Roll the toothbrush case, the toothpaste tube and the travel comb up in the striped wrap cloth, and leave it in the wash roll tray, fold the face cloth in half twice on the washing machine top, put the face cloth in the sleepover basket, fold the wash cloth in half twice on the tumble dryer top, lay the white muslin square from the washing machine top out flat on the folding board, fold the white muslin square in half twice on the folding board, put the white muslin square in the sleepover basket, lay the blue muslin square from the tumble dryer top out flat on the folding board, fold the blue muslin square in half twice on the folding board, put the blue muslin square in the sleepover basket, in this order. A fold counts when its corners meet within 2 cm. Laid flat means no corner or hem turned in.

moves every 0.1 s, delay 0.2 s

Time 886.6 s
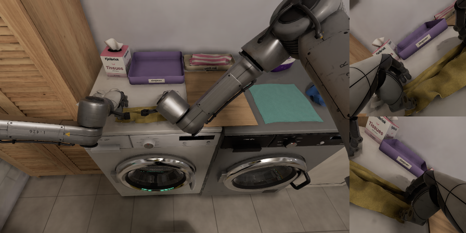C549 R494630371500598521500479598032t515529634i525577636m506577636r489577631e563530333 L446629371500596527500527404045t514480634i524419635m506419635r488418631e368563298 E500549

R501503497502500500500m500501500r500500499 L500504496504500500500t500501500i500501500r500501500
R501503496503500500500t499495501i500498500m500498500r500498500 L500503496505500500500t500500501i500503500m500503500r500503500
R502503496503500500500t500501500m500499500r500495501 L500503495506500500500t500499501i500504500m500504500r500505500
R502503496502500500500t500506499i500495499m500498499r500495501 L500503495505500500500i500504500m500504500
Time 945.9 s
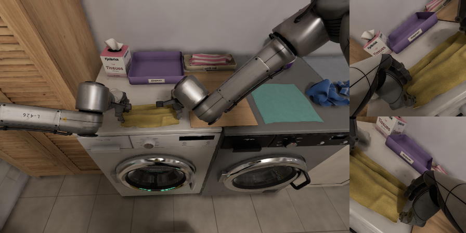C549 R502625365500600504488496599035t514525634i525576635m506577635r489577631e575519329 L449626362500600503500503400035t514475634i525424635m506424635r489422632e369554301 E500549

R498507497500503500500 L501506498
R499508497500502500500t500499500 L501506499
R501508498501502500500 L501505499
R501505499 L501503499
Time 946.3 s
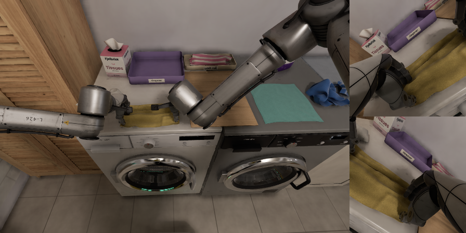C549 R500628364500600504493496600035t514525634i525576635m506576635r489577631e572522330 L449629362500600503500503400035t514475634i525424635m506424635r489422632e369556301 E500549

hold
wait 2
R501500499 L501500499
R501502499 L501502499
R501504499 L501504499
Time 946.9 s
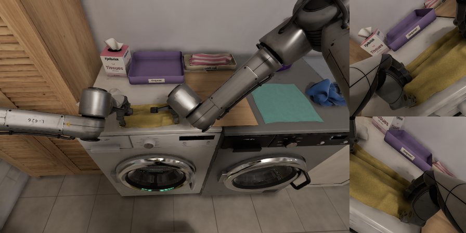C549 R500630364500600505495495600035t514525634i525576635m506576635r489577631e571525331 L449630362500600503500503400035t514475634i525424635m506424635r489422632e369557301 E500549

R501505499 L501505499
R501505499 L501505499
hold
R501504500 L501504500
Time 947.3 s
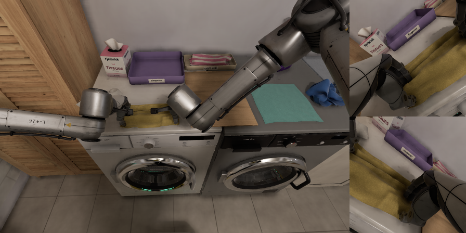C548 R500631365500600505494495600035t514525634i525576635m506576635r489577631e571526332 L449631362500600504500504400035t514475634i525424635m506424635r489422632e370558302 E500549

hold
R501503499 L501503499m500499500
L501503499501500500500
hold
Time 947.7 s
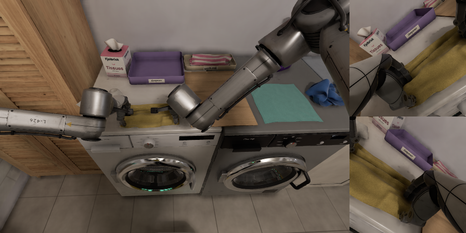C548 R500631365500600504494496600035t514525634i525576635m506576635r489577631e571526332 L449631363500600503500503400035t514475634i525424635m506424635r489422632e370558302 E500549

hold
Rt500501500i500499500m500499500r500498500 Lt500498500i500501500m500502500r500502500
R501503500t500503500i500498500r500496500 Lt500496500m500501500r500505500
Rt501508498i499495499m500498499r500494500 L501503500t501490498i500504499m500503499r500506500
R501503501t501516497i499492498m500496499 L501503501501500500500t501483496i499508498m500504498
Rt501518495i499490497m500494498r500497500 Lt502480495i499510498m500506499
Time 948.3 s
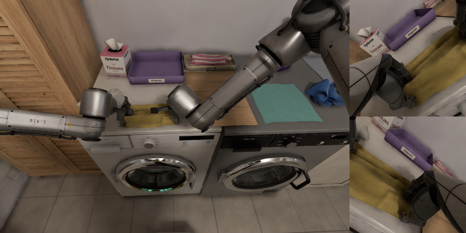C548 R500631365500600504494496600034t514525634i525575635m506576635r489575631e571526332 L449631363500600503500503400035t514475634i525424635m506424635r489425632e370558302 E500549

R501502500t501514496m500495499r500498500 L500501500t501487496r500502500
R501501500501500500500t500508498i500494499m500496500r500497500 L500501499501500500500t500492498i500506499m500504500r500503500
R501501500t499504499r500497500 L500501499t499496499i500505499m500503500r500504500
R501501500501500501500t499503500i500496500m500497500r500497500 L501502500501500500500t499497500m500503500r500504500
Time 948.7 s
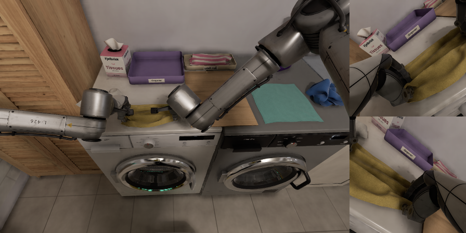C549 R500632365500600505495495600008t518544630i524565633m506569633r489570631e571526331 L449632363500600504500504400007t518456630i524434633m506430634r489429632e370559301 E500549

R501502500t499504500i500496500m500497500r500497500 L501502501t499497500i500503500m500503500r500503500
R501503500501500500500t499504499m500497500r500497500 L501502501t499496499i500503499r500503500
R501503500t499506498i500495499m500497500r500496500 L500503501t499495499i500504500m500502501
R501503500t499504499i500496500 L500503500500500500500t499496499r500503500
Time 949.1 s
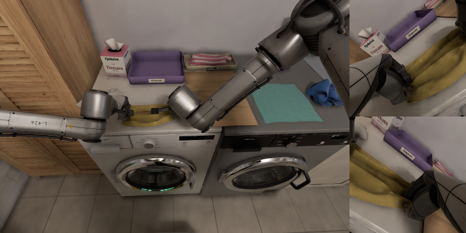C549 R500632366499600506495494600002t518546630i524562633m506566633r489567631e571527332 L449632364500600506499506400001t518453630i524438633m506435633r489434632e370559301 E500549

Rt499502500i500498500r500497500 L500503500t499498500i500503500
R501503500t499500501i500499501m500500501 Lt499499500i500501500r500503500
Rt499498501i500500501r500498500 Lt499502501i500500501
Rt499496501i500501501m500501501 Lt499503501i500498501m500499501
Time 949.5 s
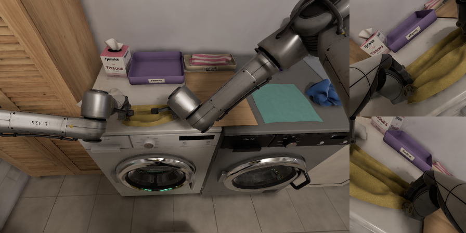C548 R500632367500600507495493600001t518545631i524561633m506563633r489562631e571528332 L449632365500600506499506400000t518454631i524439633m506437633r489437632e370560302 E500549

Rt499498501m500500501r500498500 Lt499503501
R501503499t500504499i500498499m500498500 L500503499t500496499i500502500m500501501r500501500
R501502499t500511496i499494498m500496499 L500502499t500489496i499505498m500503499
Rt500512496i499493498 Lt500489496i499506498
Rt500511496 Lt500489496m500503499
Rt500511496m500498499r500499500 Lt500489496
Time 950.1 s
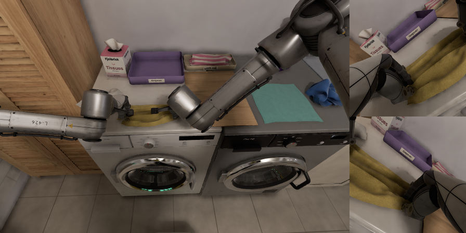C548 R500632367500600507495493600000t518545631i524560634m506561634r489559631e571527332 L449632365500600506499506400000t518455632i524440634m506438634r489440632e370560302 E500549

R501501499t500512496i499492498 Lt500489496
Rt500512496r500499500 L500502499t500489496i499507498r500501500
Rt501512495i499492497m500498499r500499500 Lt500489496
Rt501513495i499491497m500497500r500498500 Lt500489496
Rt501513495 Lt500488495m500504499r500501500
R501501500t501513495 L500501499t500488495
R501498501499501500500t501514495 L500498500499499500500t501488495
R501494501498501500500t501514495i499491497m500497499 L500494502498499500500t501488495i499508497
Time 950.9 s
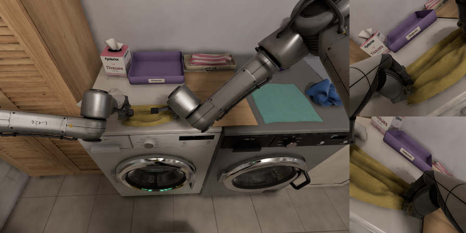C549 R500632366500600507495493600000t518545632i524560635m507558634r489557631e571527332 L449632364500600506499506400000t518455632i524440634m506438634r489441632e370560301 E500549

R501490501498501500500t501514495r500499500 L500490503498499500500t501488495
R501488501498501500500t501514494i498490496 L501488502498500500500t501488495
R501489502498501500500t501515494r500499500 L502489502498500500500t501488495
R501490503498500500500t501515494 L502490504497500500500t501488495
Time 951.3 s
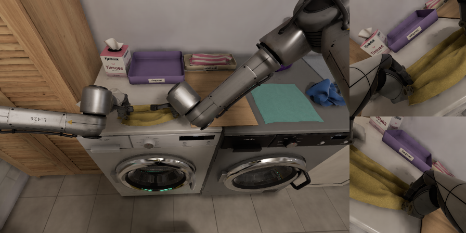C549 R500629367500600505496495600000t518545633i525560635m507558634r489556631e572525331 L449630365500600504500504400000t518455632i524439634m506439634r489442632e370558301 E500549

R501490505498500500500t501515494 L501491506t501488495
R501490505498501500500t501515494e496490498 L500490506498500500500t501488495
R501490505498501500500t501515494 L500490505498500501500t501488495
R501490504498500500500t501515494 L501490505498500500500t501488495
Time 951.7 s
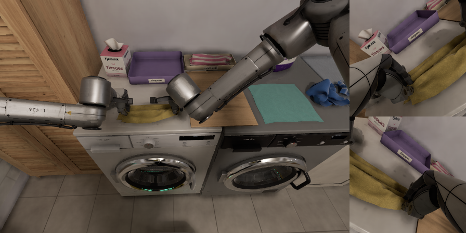C549 R500626368500600501496499600000t518545633i524560635m507558634r489555631e572521330 L449626367501600501500501400000t518455632i524439634m506439634r489442632e371554303 E500549

R501491504498500500500t501515494 L502490505498500500500t501488495
R501491505498501500500t501515494 L501491505498500500500t501488495
R501491505498501500500t501515494 L501491506498500500500t501488495
R501491504498501500500t501515494 L501491505498500500500t501488495
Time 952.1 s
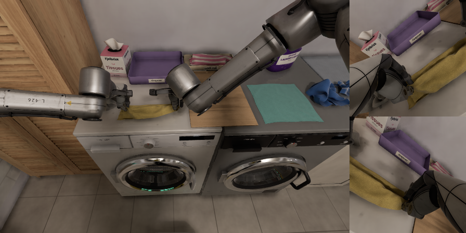C549 R500622371500600498497502600000t518545633i524560635m507558634r489555631e571517329 L449622369500600497500497400000t518455632i524439634m506439634r489442632e372551304 E500549

R501494502t501515494 L501494502t501488495
Rt501515494 L501497500t501488495
Rt501515494 Lt501488495
R500499499t501515494 Lt501488495
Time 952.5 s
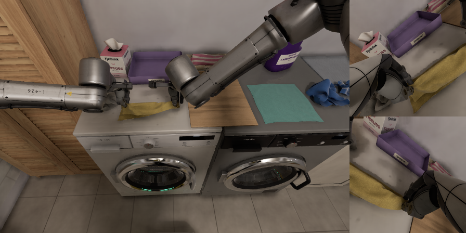C549 R500619372500600495499505600000t518545633i524560635m507558634r489555631e571514328 L449619371501600494500494400000t518455632i524439634m506439634r489442632e372548305 E500549

Rt501515494 Lt501488495
R501499499t501515494 Lt501488495
Rt501515494 Lt501488495
Rt501515494 Lt501488495
R501494501499500500500t501515494 L501494502t501488495
R501488504498500500500t501515494 L501487505499500501500t501488495e504489505
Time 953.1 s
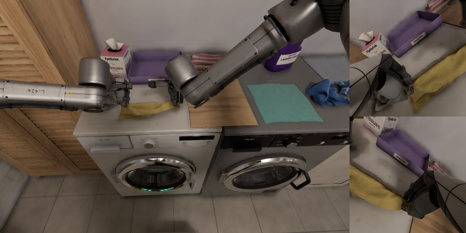C549 R500619373500600496498504600000t518546633i524560635m507558634r489555631e571514328 L449619371501600495500495400000t518455632i524439634m506439634r489442632e372548305 E500549

R501483506498500500500t501515494 L501482507498500501500t501488495e506484506
R502481506498501500500t501515494i499489496 L501482508497500500500t501488495
R501481507498501500500t501515494e494485495 L501482508498500500500t501488495
R501483507498501499500t501515494 L500481508498500500500t501488495
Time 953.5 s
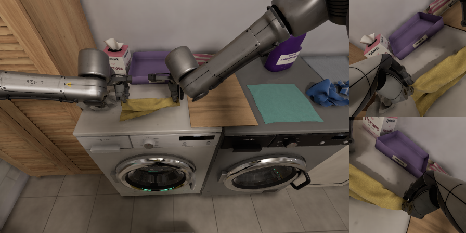C549 R500614375500600493499507600000t518546633i524560635m507558634r489555631e571511327 L449614374500600493500493400000t518455632i524439634m506439634r489442632e374544306 E500549

R501482505t501515494 L500481507t501488495
R501481504499500500500t501515494 L501480505t501488495
R502480503t501515494m499496498 L501480504500500501500t501488495
R502480502t501515494 L501480503t501488495
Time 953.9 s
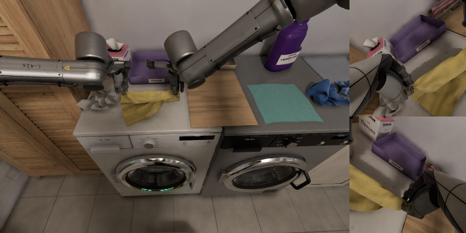C549 R501607377501600490500510600000t518545633i525560635m507558634r489555631e569505325 L449607377500599490500490401000t518455632i524439634m506439634r489442632e375539307 E500549

R502481502t501515494 L501481502t501488495
R501481502t501515494 L501480502t501488495
R501481502t501515494m500497499e497489495 L501480502t501488495
R501481502t501515494 L501480502t501488495
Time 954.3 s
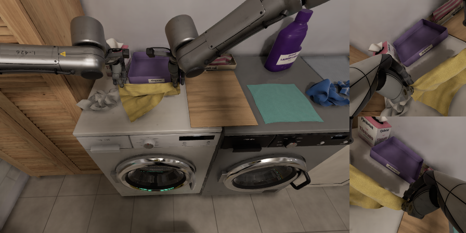C549 R501599379501599490500510599000t518545633i525560635m506558634r489555631e570500322 L449599379500599490500490401000t518455632i524439634m506439634r489442632e376535307 E500549

R501486501t501515494 L501485501t501488495
Rt501515494 Lt501488495
Rt501515494 Lt501488495
Rt501515494 Lt501488495
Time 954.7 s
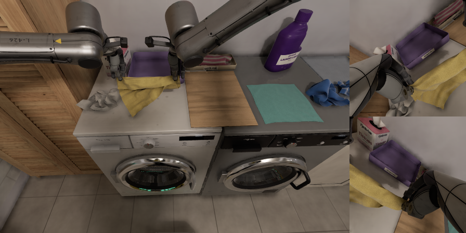C549 R501592380501599490500510599000t518545633i525560635m506558634r489555631e570496320 L449593380500599490500490401000t518455632i524439634m506439634r489442632e376532307 E500549

Rt501515494 Lt501488495
Rt501515494 Lt501488495
Rt501515494 Lt501488495
Rt501515494 Lt501488495
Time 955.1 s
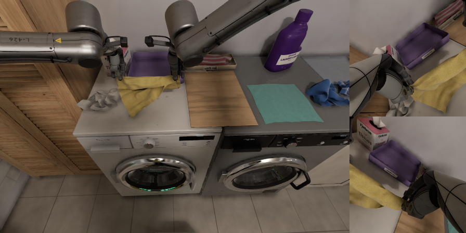C549 R501593380501599490500510599000t518545633i525560635m506558634r489555631e570496320 L449593380500599490500490401000t518455632i524439634m506439634r489442632e376532307 E500549

Rt501515494 Lt501488495
Rt501515494 Lt501488495
Rt501515494 Lt501488495
Rt501515494 Lt501488495
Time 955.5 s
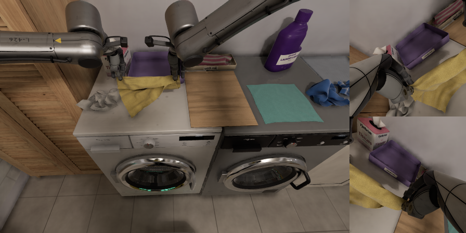C549 R501593380501599490500510599000t518545633i525560635m506558634r489555631e570496320 L449593380500599490500490401000t518455632i524439634m506439634r489442632e376532307 E500549

Rt501515494 Lt501488495
Rt501515494 Lt501488495
Rt501515494 Lt501488495
Rt501515494 Lt501488495
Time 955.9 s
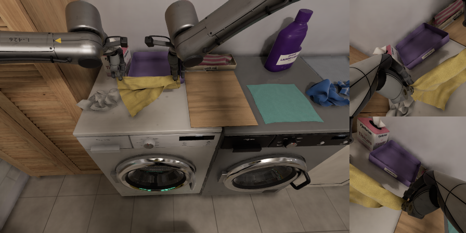C549 R501593380501599490500510599000t518545633i525560635m506558634r489555631e570496320 L449593380500599490500490401000t518455632i524439634m506439634r489442632e376532307 E500549

Rt501515494 Lt501488495
Rt501515494 Lt501488495
Rt501515494 L501499499t501488495
R502504502501498500500t501515494 L501502502t501488495
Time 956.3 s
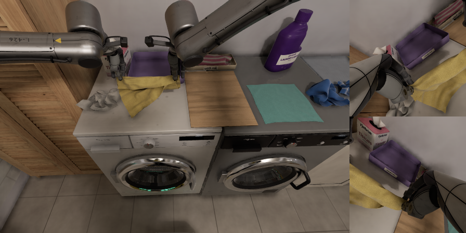C549 R501593380501599490500510599000t518545633i525560635m506558634r489555631e570496320 L449593380500599490500490401000t518455632i524439634m506439634r489442632e376532307 E500549

R502510505502496500500t501515494 L502506505501500500500t501488495
R502513507503496501500t501515494 L502508508t501488495
R502512507503496501500t501515494 L502508508501500500500t501488495
R502512506502495501500t501515494 L502508507502500500500t501488495
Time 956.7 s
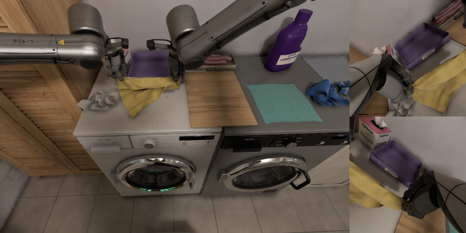C549 R501595382501600492496508600000t518545633i525560635m506558634r489555631e570498321 L449595382500600490500490400000t518455632i524439634m506439634r489442632e377533308 E500549

R502512505502495501500t501515494 L502507506t501488495
R503512506503496500500t501515494 L502507506t501488495e505503505
R502511507503496500500t501515494 L502507507501500500500t501488495
R501512506503495501500t501515494 L502507507502500500500t501488495
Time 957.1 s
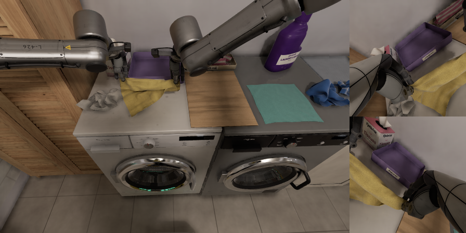C549 R501601385501600495489505599000t518545633i525560635m506558634r489555631e572503323 L450598385500600492500492400000t518455632i524439634m506439634r489442632e378535309 E500549

R501512506503495501500t501515494 L503508507t501488495
R502512506502496501500t501515494e502514505 L502508507502501499500t501488495
R502512506502496501500t501515494e501514505 L501508507t501488495
R502513505503494501500t501515494e504516505 L501508506502502500500t501488495
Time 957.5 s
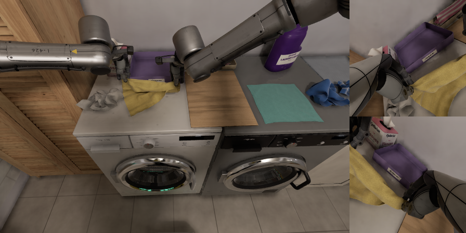C549 R501606388501600499483501598000t518545633i525560635m506558634r489555631e574509325 L451602389500600494500494400000t518455632i524439634m506439634r489442632e380537311 E500549

R502513505503492501500t501515494 L503508506503503500500t501488495
R503513505503492501500t501515494 L503508507503504500500t501488495
R502513504503492502500t501515494 L502508506503504500500t501488495
R502513504503492502500t501515494 L502508506503504500500t501488495
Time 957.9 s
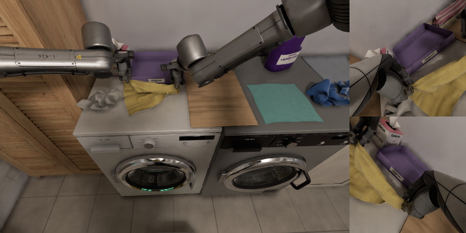C549 R502612391500600502473498596000t518545633i525560635m506558634r489555631e575514327 L451606392500600497496497400000t518455632i524439634m506439634r489442632e380540312 E500549

R502513504503492501500t501515494 L502508506503504500500t501488495
R502513504503492501500t501515494 L502508506503504499500t501488495
R501513504502492502500t501515494 L502508506503504499500t501488495
R502513504502492502500t501515494 L503507506503504500500t501488495
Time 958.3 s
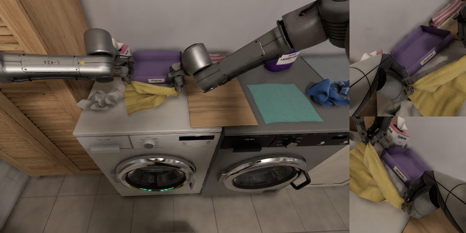C549 R502618394498600506462494592000t518546633i525560635m506558634r489555631e579521328 L451609396500600500490500400000t518455632i524439634m506439634r489442632e381543312 E500549

R502512504503493501500t501515494 L503507505503503500500t501488495
R502508502502496501500t501515494 L501505503t501488495
Rt501515494 Lt501488495
Rt501515494 Lt501488495
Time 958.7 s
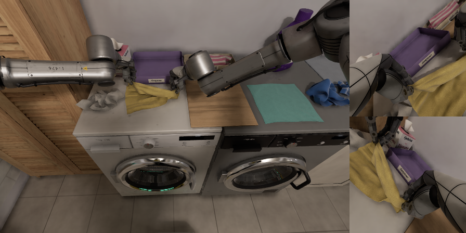C549 R502623396496600509453490588000t518546633i525560635m506558634r489555631e582529329 L452613399501600504485504401000t518455632i524439634m506439634r489442632e381547313 E500549

Rt501515494 Lt501488495
Rt501515494 Lt501488495
Rt501515494 L501499499500501500500t501488495
R501499499500498500500t501515494r500499500 L504498496500504500500t501488495
R501499499500495500500t501515494 L508498492500508500500t501488495
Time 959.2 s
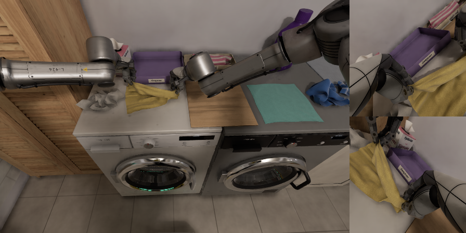C549 R502624396495599509452490587000t518546633i525560635m506558634r489555631e583531329 L452613399501600504485504401000t518455632i524439634m506439634r489442632e381548313 E500549

R502498499500494500500t501515494 L510498489499511500500t501488495
R502498499500494501500t501515494 L511499488499512500500t501488495
R502498499500494501500t501515494 L511498488499511500500t501488495
R502499500500494500500t501515494 L511499488499511500500t501488495e501493501
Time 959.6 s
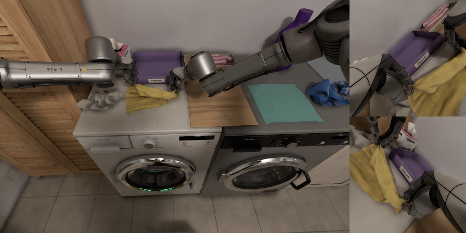C549 R503624396495599509448490585000t518546633i525560635m506558634r489555631e584530329 L455613396501600504475504403000t518454632i524439634m506439634r489442632e380547312 E500549

R501499500500494500500t501515494 L510500489499511500500t501488495
R501499499500494500500t501515494 L510502489499510500500t501488495
R501499499500494500500t501515494 L510504490499509500500t501488495
R501498500500494501500t501515494 L510506490499508501500t501488495
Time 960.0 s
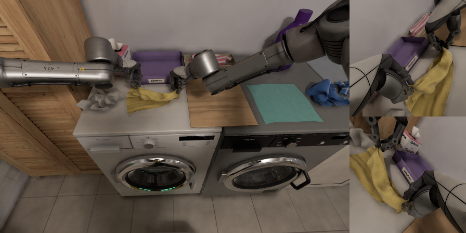C549 R503624396494599508440490580000t518546633i525560635m506558634r489554631e584530329 L459614392501600502459503409000t518454632i524439634m506439634r489442632e380545312 E500549

R501498500500494501500t501515494 L509508490499508501500t500488496
R502499499500494500500t501515494 L510508490500508500500t500488496
R501499499500494500500t501515494 L510509490500508500500t500488495
R501499499500494500500t501515494 L510509490499507500500t501488495i499509497m500504499r500501500
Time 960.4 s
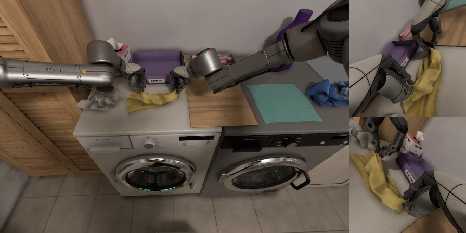C549 R503623397493599508434489574000t518546633i525560635m506558634r489554631e584530329 L463616388501600501448501414000t518454632i524439634m506439634r489442632e380545312 E500549

R501499500500494500500t501515494 L510508490499507500500t501488495
R501499500500495500500t501515494 L509507491499507500500t501488495
R501499499500496500500t501515494 L506505493500505500500t501488495
Rt501515494 Lt501487495
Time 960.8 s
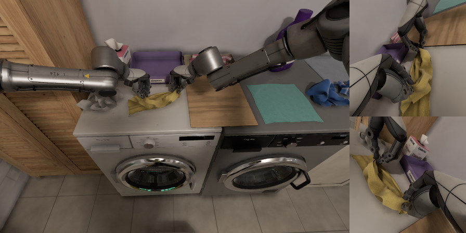C549 R503623397492599507427490568000t518546633i525560635m506558634r489554631e583528329 L467620384501600500439500421000t518454632i524439635m506440634r489442632e381546313 E500549

Rt501515494 Lt501487495
Rt501515494 Lt501487495
Rt501515494 Lt501487495i499510497r500501500
Rt501515494 L500503499t501487495
Rt501515494 L500507498t501487495m500504498
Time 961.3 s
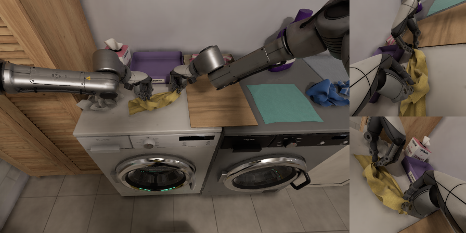C549 R503623397492599506425490565000t518546633i525560635m506558634r489554631e583528329 L468622383501600500436500423000t518454632i525439635m506439634r489442632e382547313 E500549

Rt501515494 L501509498t501487495m500505498
Rt501515494 L501509498t501487494
Rt501515494 L501508498500501501500t501486494
Rt501515494 L501509498t501486494
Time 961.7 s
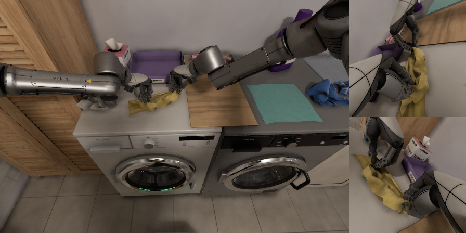C549 R503623397492599506425490565000t518546633i525560635m506558634r489554631e583528329 L468625383501600500436500423000t518454632i525440635m507440634r489443632e382549313 E500549

Rt501515494 L500509498t501486495
Rt501515494 L500509498t501486495
Rt501515494 L500506498t501486494r500501500
Rt501515494 Lt501486494i498511496
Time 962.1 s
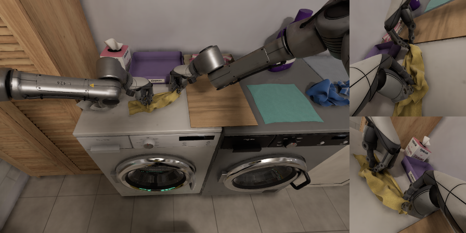C549 R503623397492599506425490565000t518546633i525560635m506558634r489554631e583528329 L468629382500600500435500424000t518454632i525440635m507440634r489443632e382552313 E500549

Rt501515494 L501499499t501486494
Rt501515494 Lt501486494
Rt501515494 Lt501486494
Rt501515494 Lt501486494
Rt501515494 L500501499t501486494
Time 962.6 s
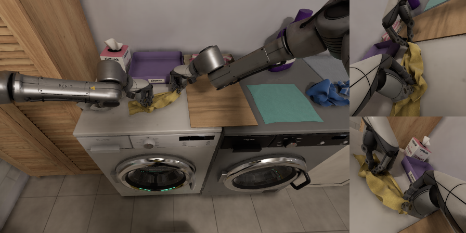C549 R503623397492599506425490565000t518546633i525560635m506558634r489554631e583528329 L468630382500600500435500424000t518454632i526440635m507440635r489444632e382553313 E500549

Rt501515494 L500503499t501486494
Rt501515494 L501505498t501486494
Rt501515494 L501506498t501486494
Rt501515494 L500506499t501486494
Rt501515494 L500507498t501486494
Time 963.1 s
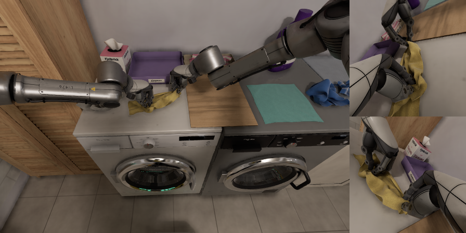C549 R503623397492599506425490565000t518546633i525560635m506558634r489554631e583528329 L468632382500600500435500424000t518454632i526440635m507440635r489444631e382554313 E500549

Rt501515494 L500506498t501486494
Rt501515494 L500505499t501486494
Rt501515494 Lt501486494
Rt501515494 L500504498t501486494
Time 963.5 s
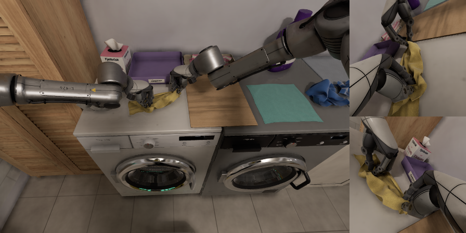C549 R503623397492599507425490565000t518546633i525560635m506558634r489554631e582528330 L468632383500600500435501424000t518454632i526440635m507440635r489444631e382555314 E500549

Rt501515494 Lt501486494
Rt501515494 Lt501486494
Rt501515494 Lt501486494
Rt501515494 Lt501486494
Rt501515494 Lt501486494
Rt501515494 Lt501486495
Rt501514494 Lt501486495
Rt500510496i498492497m500498499 Lt501486494
Rt500507498i499493498 Lt501486494
Rt500505498i499494498m500499500 Lt501486494
Rt500504499i499495499 Lt501486494
R502500500t500504499 Lt501486494
